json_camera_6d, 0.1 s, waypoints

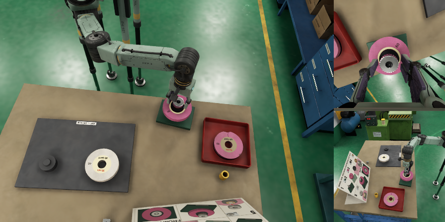R 47 -40 975, -7 49 87, -89 -42 17, 58. Camera 951, 7 -49 -87
{"arm": {"position": [0.047, -0.040, 0.975], "rotation": [-0.451, 0.764, -0.462, -0.890, -0.424, 0.166], "gripper": 0.058}}

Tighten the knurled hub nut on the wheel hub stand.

{"arm": {"position": [0.047, -0.039, 0.975], "rotation": [0.170, 0.866, -0.470, -0.983, 0.115, -0.145], "gripper": 0.059}}
